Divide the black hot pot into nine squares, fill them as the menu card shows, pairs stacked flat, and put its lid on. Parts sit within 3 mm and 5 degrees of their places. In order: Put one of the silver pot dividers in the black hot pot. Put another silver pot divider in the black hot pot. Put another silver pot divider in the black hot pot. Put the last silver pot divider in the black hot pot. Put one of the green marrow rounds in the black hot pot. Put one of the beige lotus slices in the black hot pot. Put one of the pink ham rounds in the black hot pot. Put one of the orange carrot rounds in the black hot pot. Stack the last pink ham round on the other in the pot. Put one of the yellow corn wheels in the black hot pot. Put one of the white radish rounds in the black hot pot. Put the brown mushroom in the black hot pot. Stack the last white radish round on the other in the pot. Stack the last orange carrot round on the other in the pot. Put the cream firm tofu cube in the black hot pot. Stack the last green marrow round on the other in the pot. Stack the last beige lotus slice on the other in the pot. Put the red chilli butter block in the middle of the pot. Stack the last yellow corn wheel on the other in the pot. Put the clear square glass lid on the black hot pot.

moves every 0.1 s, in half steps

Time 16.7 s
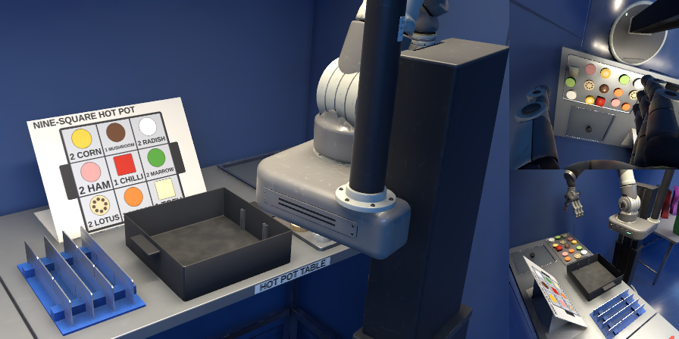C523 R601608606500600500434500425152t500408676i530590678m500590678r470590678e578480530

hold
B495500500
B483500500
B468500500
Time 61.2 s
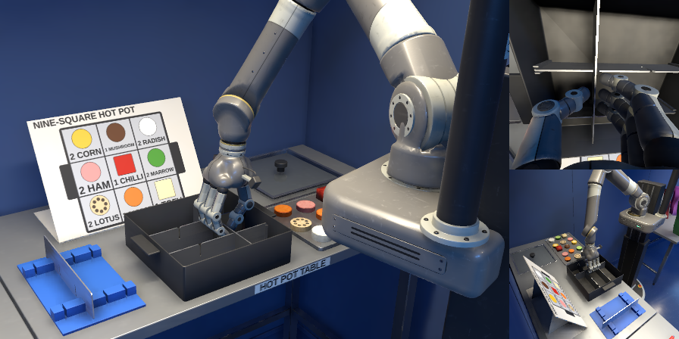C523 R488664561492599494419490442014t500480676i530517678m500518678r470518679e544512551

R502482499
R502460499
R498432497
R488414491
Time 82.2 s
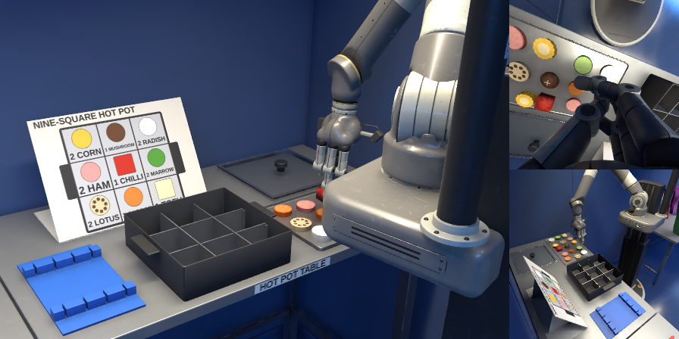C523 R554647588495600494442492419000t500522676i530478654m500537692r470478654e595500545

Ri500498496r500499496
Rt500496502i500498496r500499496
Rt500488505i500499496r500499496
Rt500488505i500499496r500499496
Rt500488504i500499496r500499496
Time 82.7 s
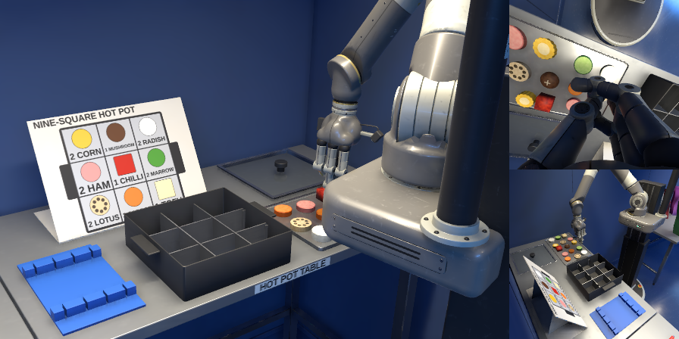C523 R554647588495600494442492419000t500510681i530476649m500527691r470476649e595500545

Rt500486504i500499496r500499496
Rt500485504i500499496r500499496
Rt500483504i500499496r500499496
Rt500481504i500499496r500499496
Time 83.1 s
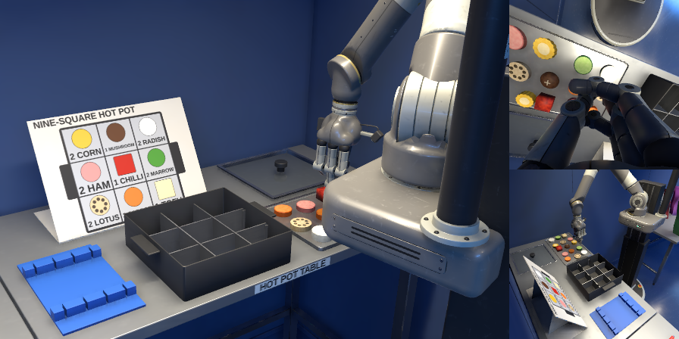C523 R554647588495600494442492419000t500495685i530475644m500516690r470475644e595500545

Rt500480503i500499496r500499496
Rt500479503i500499496r500499496
Rt500479502i500499496r500499496
Rt500479501i500499496r500499496
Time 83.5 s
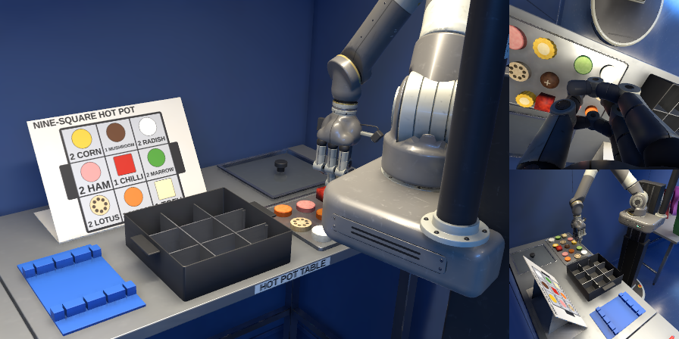C523 R554647588495600494442492419015t500475688i530474640m500513689r470474639e595500545

Rt500479500i500500496r500500496
Rt500479499i500500496r500500496
Rt500479498i500500496r500500496
Rt500479497i500500496r500500496
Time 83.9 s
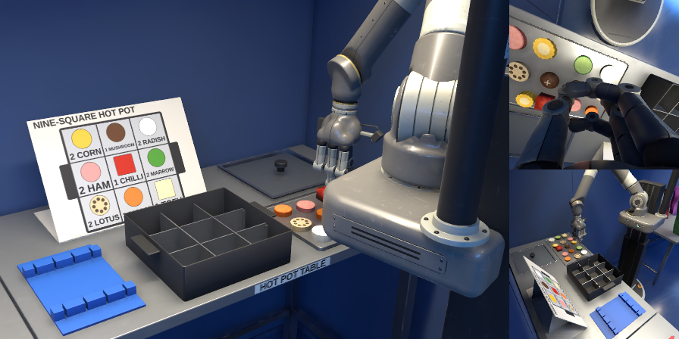C523 R554647588495600494442492419039t500451689i530474635m500513689r470474634e595500545

Rt500479496i500500496r500500496
Rt500480495i500500496r500500496
Rt500497499i500500499r500500499
R498500501t500498499i500500499r500500499
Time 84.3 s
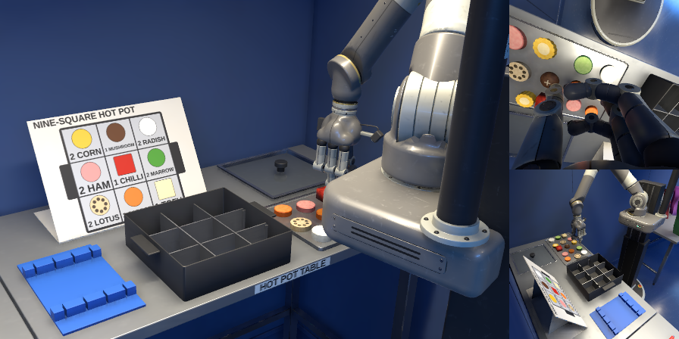C523 R554647588495600494442492419062t500427684i530473630m500513689r470473629e595500545

Rt500498499i500500499r500500499
Rt500498499i500500499r500500499
Rt500498499
Rt500498499i500500499r500500499
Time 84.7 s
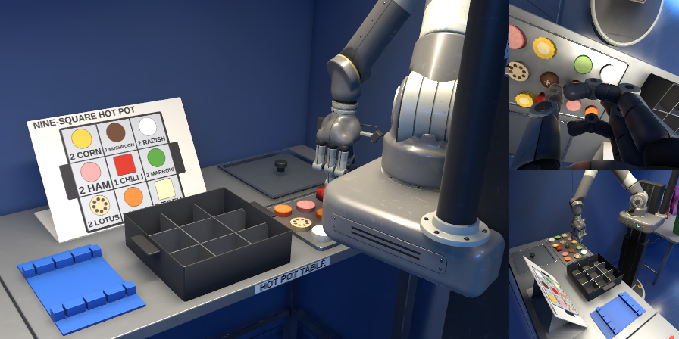C523 R554647588495600494442492419062t500428684i530473629m500513689r470473629e595500545

hold
R500504500t500498499
R499522498t500498499i500500499r500500499
R499540498502500499500t500498499
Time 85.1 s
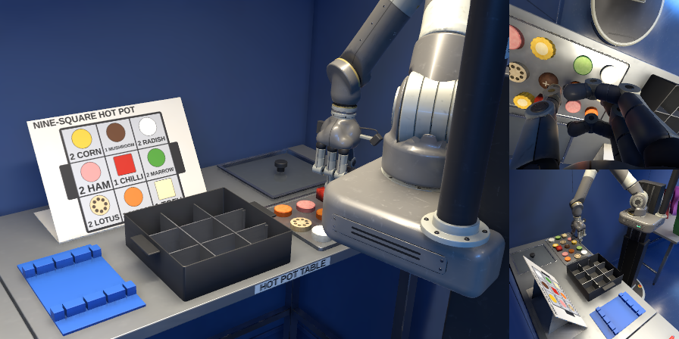C523 R554650588495600494442492419064t500426683i530474628m500513689r470474628e595502546

R498550497503500498500t500498499
R498546497t500498499i500500499r500500499
R498526497502500499500t500498499
R500508500t500498499
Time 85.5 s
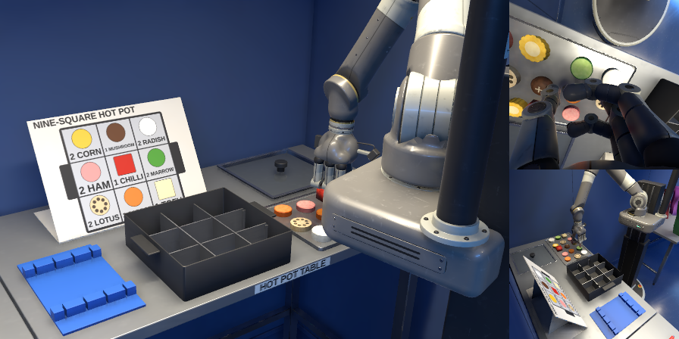C523 R553658588496600495442494419066t500424682i530474627m500513689r470474627e592506551

Rt500498499i500500499r500500499
Rt500498499
Rt500498499
Rt500498499i500500499r500500499
Rt500498499
Rt500498499
Rt500498499i500500499r500500499
Rt500498499
Rt500498499
Rt500498499i500500499r500500499
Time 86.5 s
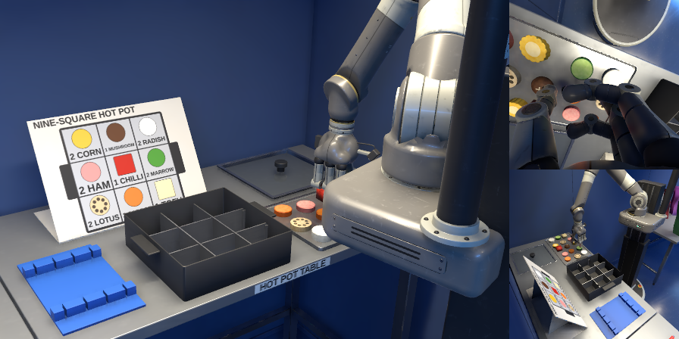C523 R554658587496600495442494419071t500418679i530474625m500513689r470474625e592506551

Rt500498499
Rt500498499
Rt500499500i500500499
Rt500499499r500500499
Rt500502501
Rt500503501i500500499
Rt500503501
Rt500503501r500500499
Rt500503501
Rt500503501i500500499
Rt500503501
Rt500503501r500500499
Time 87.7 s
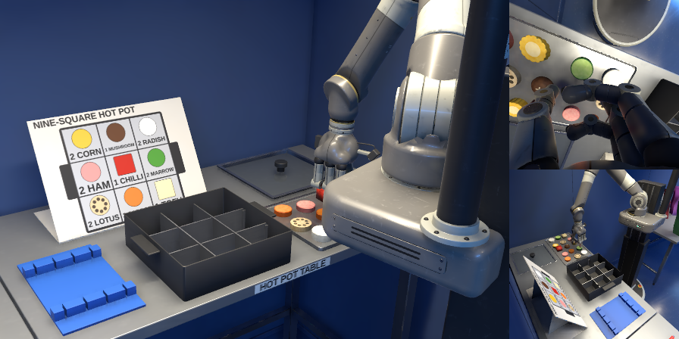C523 R554658587496600495442494419066t500423681i530474623m500513689r470474623e592506551

Rt500503501
Rt500503501i500500499
Rt500503501
Rt500503501r500500499
R506506494
R516516488t500502501i500500499
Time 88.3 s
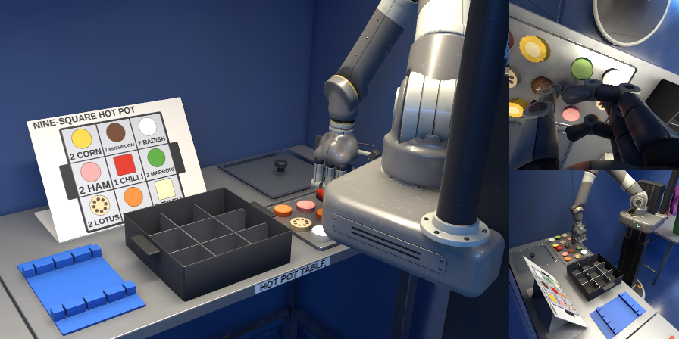C523 R554659587496600495442494419062t500428682i530474622m500513689r470474622e592506551

R522530483t500502501
R524538482t500502501r500500499
R520536486t500502501
R512528493t500502501i500500499
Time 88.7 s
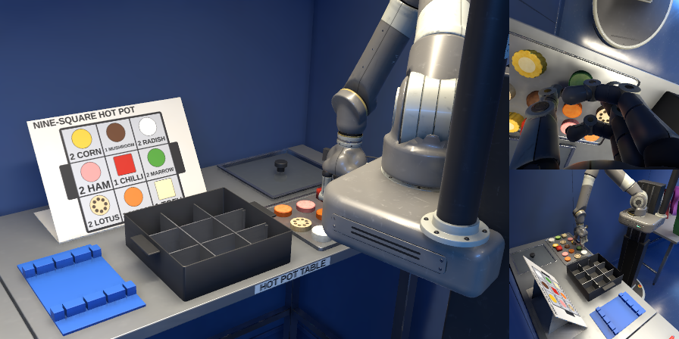C523 R559666584496600495442494419060t500430683i530474622m500513689r470474621e593509553

R504524495t500502501
R502520499t500503501
R500512500r500500499
R500504500t500503501
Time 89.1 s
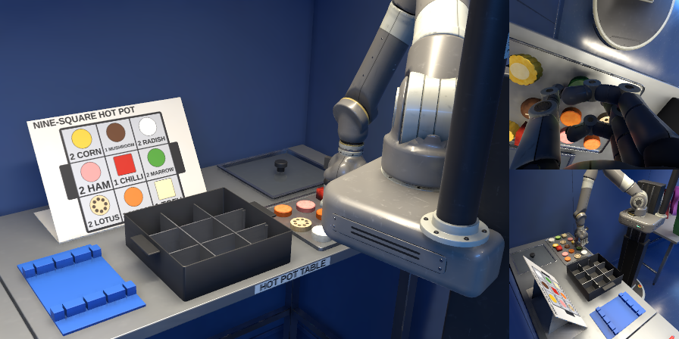C523 R560670583496600495442494419057t500432684i530474621m500513689r470474621e592512556

Ri500500499
Rt500503501
Rt500504501r500500499
Rt500504501i500500499
R498500501t500504501
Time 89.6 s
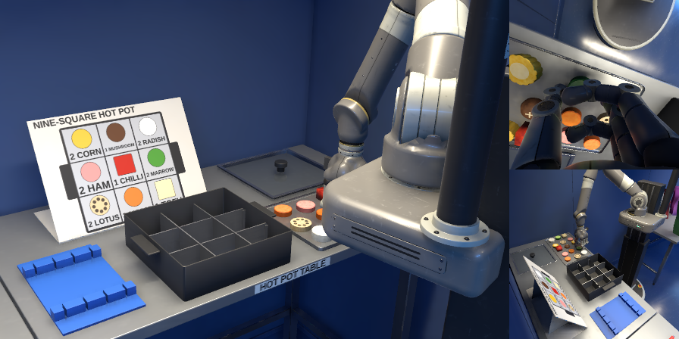C523 R560670583496600495442494419053t500436685i530474620m500513689r470475620e591512556

Rt500504501
Rt500504501
Rt500504501
Rt500504501
hold
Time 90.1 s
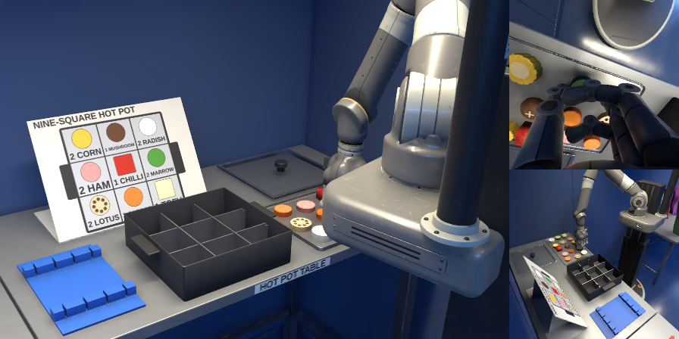C523 R559670583496600496442494419050t500440686i530475620m500513689r470475619e591512556

Rt500503500
Rm500498500
hold
hold
hold
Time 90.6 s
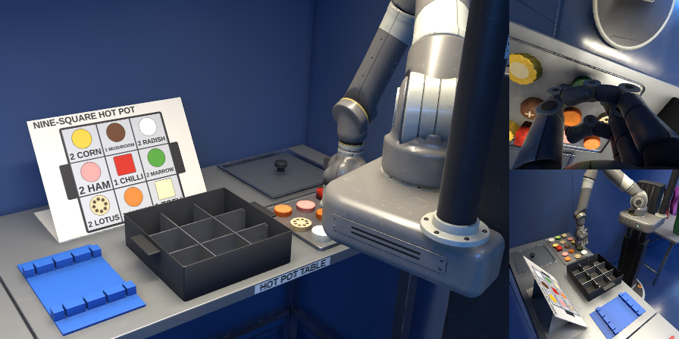C523 R559670583496600495442494419049t500442686i530475620m500514690r470475619e591512556

hold
R499482498
R501462497
R501438497500496500500
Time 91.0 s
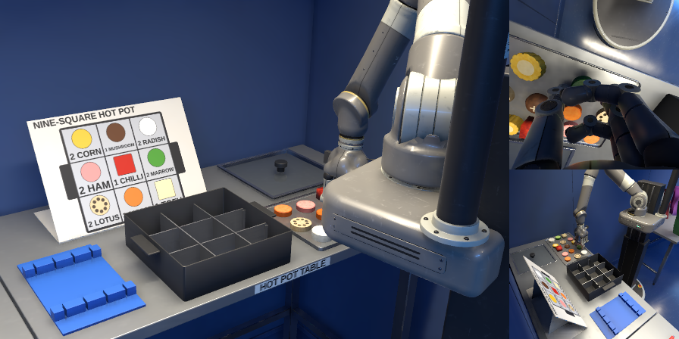C523 R560665583496600496442494419049t500442686i530475620m500514690r470475619e592509553

R496422497500490500500
R479412496500486500500
R459416489499482498500
R431442479499480498500
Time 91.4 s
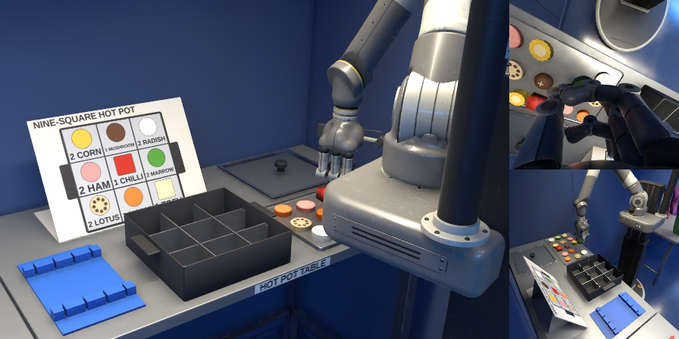C523 R553647581498600496452496413049t500442686i530474620m500514690r470475619e593498543

R409474473500480500500
R399494467498482501500
R398498466498484501500
R398498466500484500500e446508514
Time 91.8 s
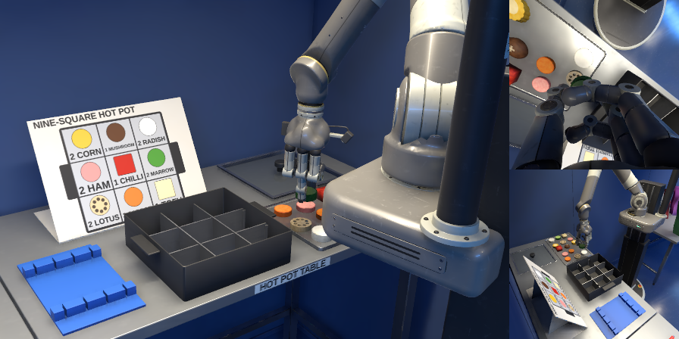C523 R531645574498600495464495407049t500442686i530474620m500514690r470475619e582496543

R398496466500484500500
R396498467500484500500
R397500468501484502500
R397498468501484502500
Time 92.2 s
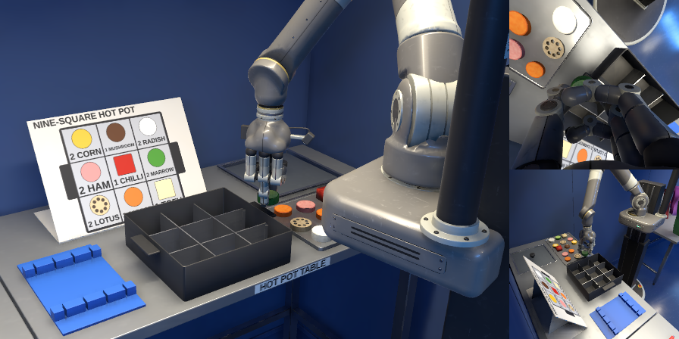C523 R508645567499600496475495403049t500442686i530474620m500514690r470475619e569499546

R404498472500484500500
R430512477500486500500
R463524487501490502500
R487518493
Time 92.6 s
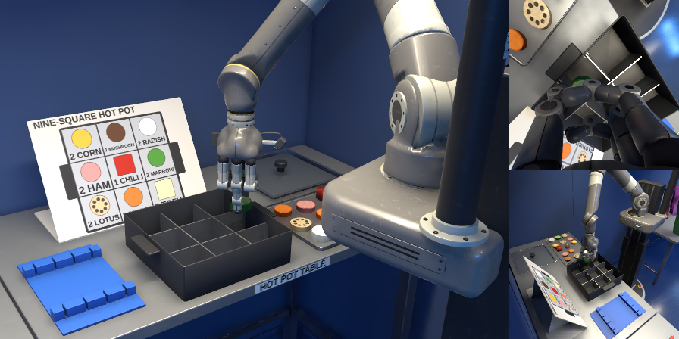C523 R495648563499600496484495401049t500442686i530474620m500514690r470475619e558503548

hold
hold
hold
hold
R500516500502500499500
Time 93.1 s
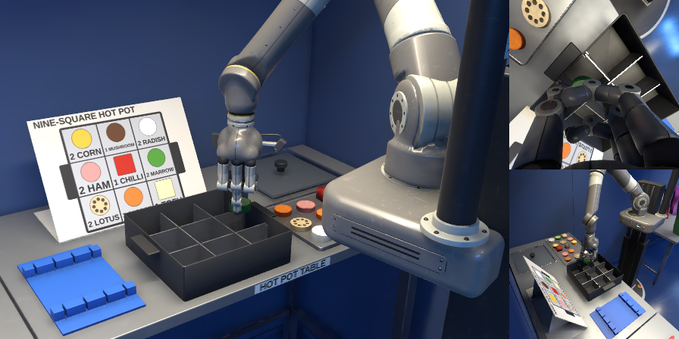C523 R495648563499600496484496401049t500442686i530474620m500514690r470475619e557503549

R501534497503500498500
R501548497
R502556499
R502560499
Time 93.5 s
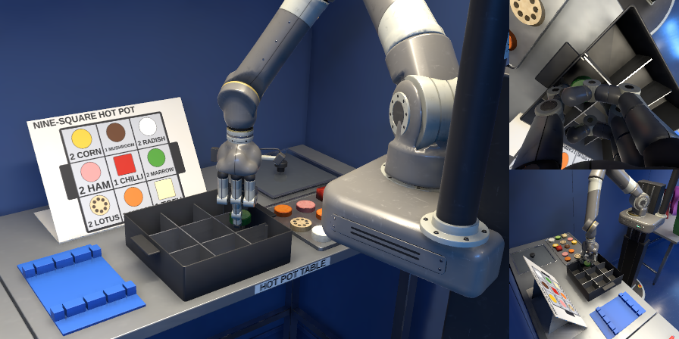C523 R496658563500600497484497401049t500442686i530474620m500514690r470475619e552509552

R500556500
R500544500
R501532497
R500522500
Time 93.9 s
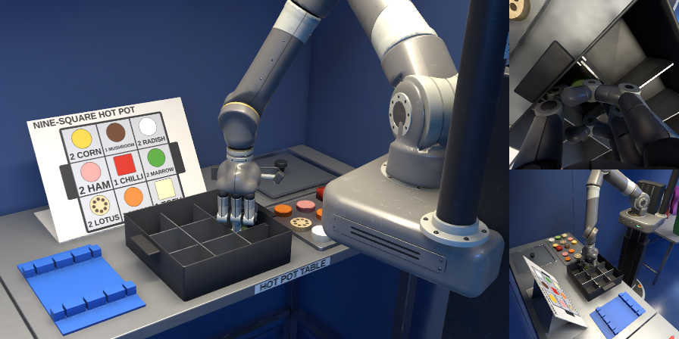C523 R496668562500600497484497401049t500442686i530474620m500514690r470475619e547515555

R498516501
R500510500
hold
hold
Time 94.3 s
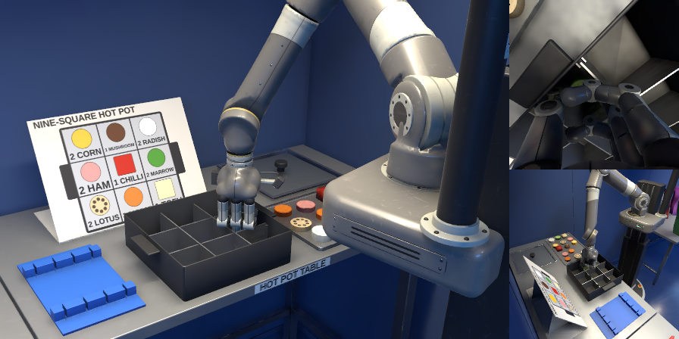C523 R495671563500600497484497401049t500442686i530474619m500513690r470475619e546517555

Rt500497499m500501500
Rm500501500
Rt500497499i500501500m500501500
Rt500497499m500501500
Rm500501500
hold
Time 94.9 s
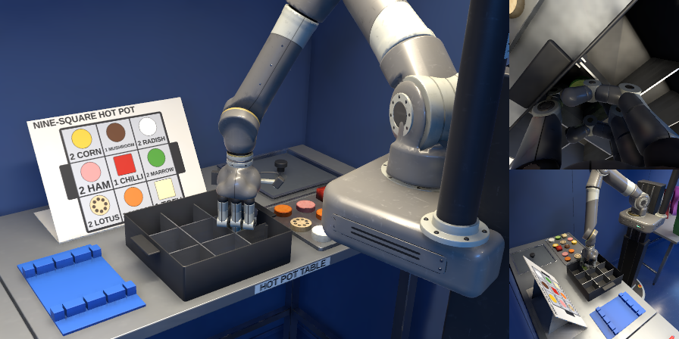C523 R495670562500600497484497401048t500440685i530475619m500511689r470475619e546517555

Rt500497499i500499500
Rm500501500
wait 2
R499500498504500500500
R499500498507500501500e484492488
Ri500501500m500501500
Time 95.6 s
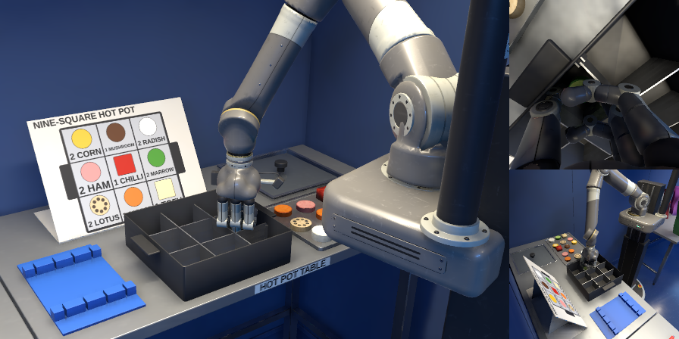C523 R495670562500600499484499401048t500439685i530474619m500510689r470475619e545516555

hold
Rt500497499
hold
hold
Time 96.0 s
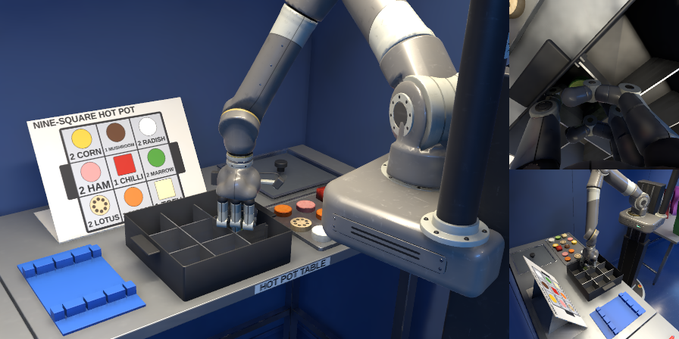C523 R495670562500600499484499401047t500439685i530475619m500510688r470475619e545516555

R501500497506498499500
R500500496509498500500
R500502496509500500500
Rt500497499
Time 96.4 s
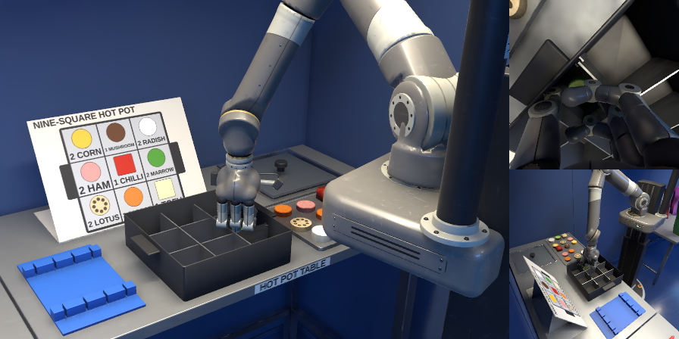C523 R495670562500600502484502401046t500438684i530475619m500508688r470475619e543515553

Rt500497499
hold
Rm500502500
hold
R499500498
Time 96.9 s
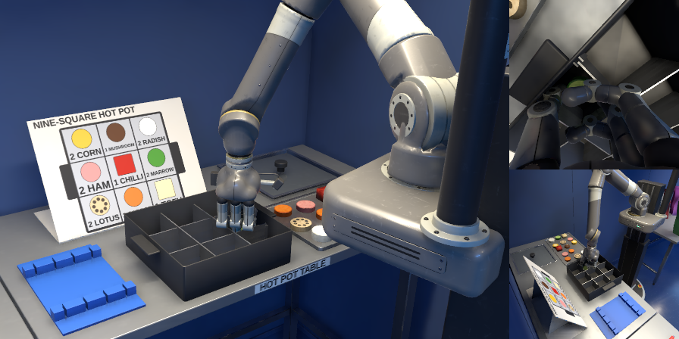C523 R495670562500600502484502401046t500438684i530475619m500507688r470475619e542514552

R499492498
R501478497
R501454497m500502501
R502432499
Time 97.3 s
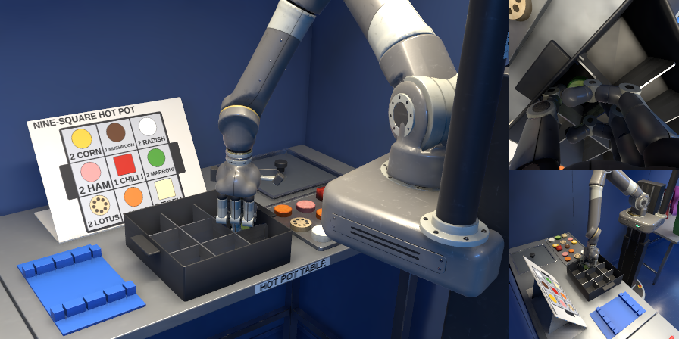C523 R495665562500600503484503401050t500436684i530475619m500509688r470475619e544511550

R503414501t500498499
R501408502t500498499
R500424500499500498500t500497500
R499448498t500497500
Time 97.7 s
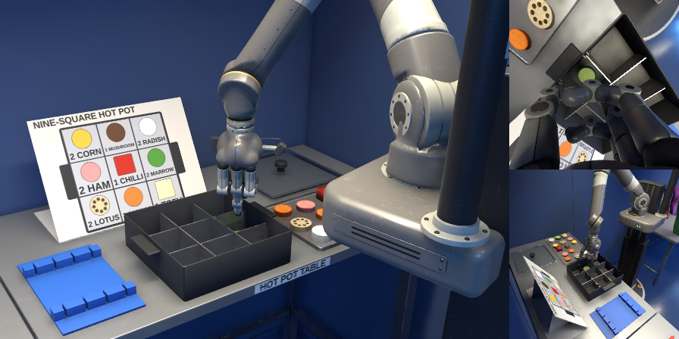C523 R496647562500600504484504401051t500434683i530475619m500509688r470475619e552499543

R498476501t500497500
R499494503t500497499
Rt500497499
Rt500497499
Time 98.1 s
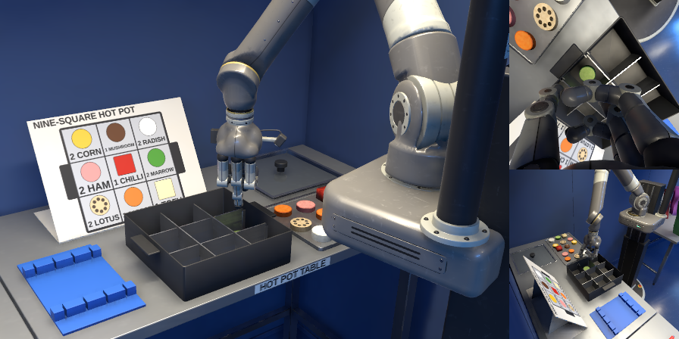C523 R496644562501600504484504401054t500431683i530475619m500509688r470475619e554497542

Rt500475492
Rt500475492
Rt500476491
Rt500480490
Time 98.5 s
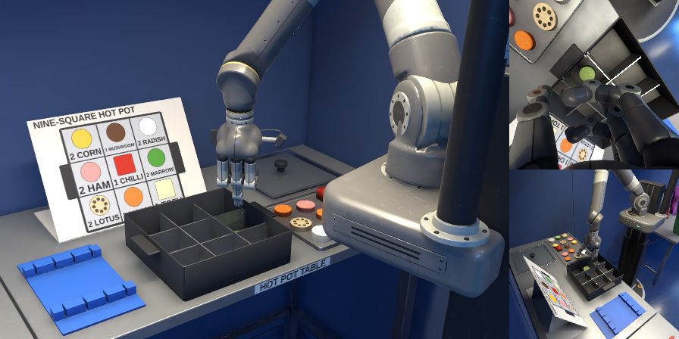C523 R496644562501600504484504401077t500408676i530475619m500509688r470475619e554498542

Rt500483490
Rt500485490
Rt500489493
Ri500500501r500500501
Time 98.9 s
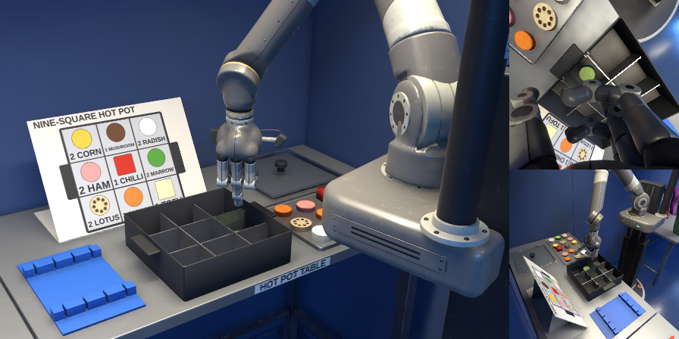C523 R496644562501600504484504401094t500391666i530475619m500509688r470475619e554498542

Rt500499500i500505518m500512502r500506518
Rt500508505i500535551m500531502r500529547
Rt500515510i500574562m500558498r500578561
Rt500517510i500605540m500567490r500599543
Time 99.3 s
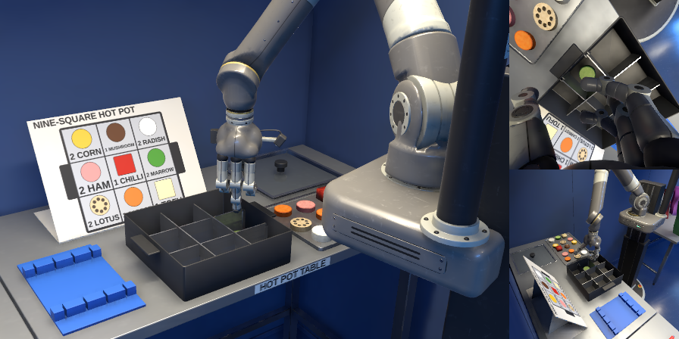C523 R496644562501600504484504401119t500394668i530503667m500536691r470500665e554498542

Rt500513508i500576515m500549490r500581516
Ri500541498r500551496
Ri500521494m500515494r500524494
hold
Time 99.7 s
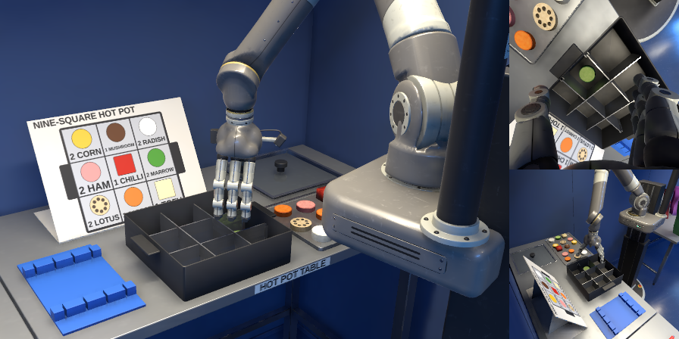C523 R496644562501600503484503401152t500406676i530581682m500585681r470586680e554498542

Rt500499500m500505497r500504498
Rt500519508i500493503m500491504r500491504
Rt500562513i500467511m500470510r500470510
Rt500602503i500439512m500443512r500443512
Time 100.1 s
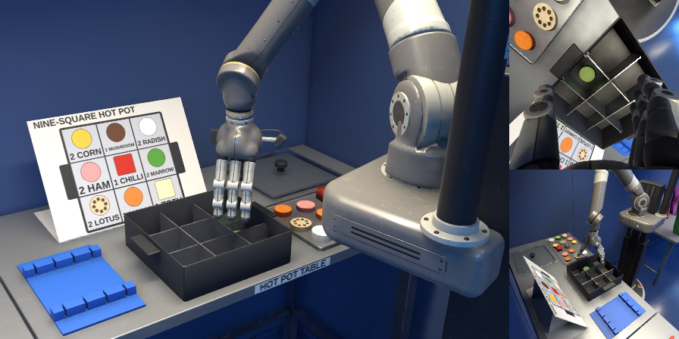C523 R496644562501600503484504401134t500423683i530580683m500581683r470580683e554498542

Rt500624475i500439507m500434507r500433507
Ri500457502r500451502
Rr500473498
Ri500490499r500487498
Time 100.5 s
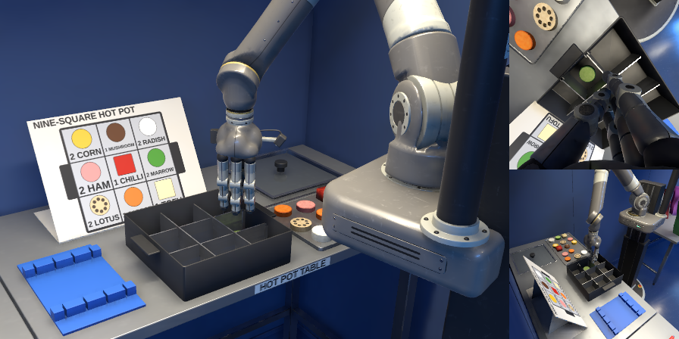C523 R496644562501600504484504401000t500521676i530521691m500537692r470518690e554498542

Rt500522485i500490498
Rt500518488i500506500m500483499r500506500
Rt500518488i500506500r500506500
Ri500506500
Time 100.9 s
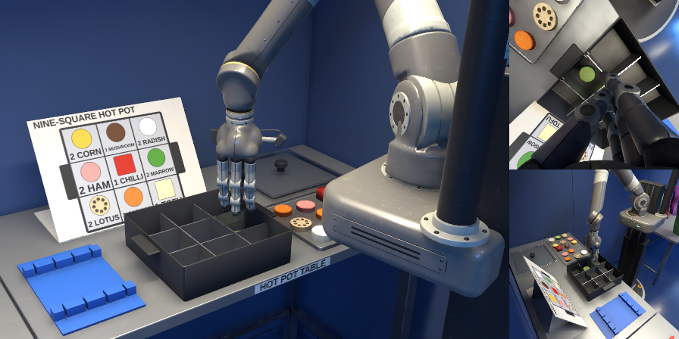C523 R496644562501600504484504401000t500523675i530520690m500540692r470517689e554498542

Ri500494498r500497499
Ri500491498r500494498
Ri500491498
Ri500493498r500495498
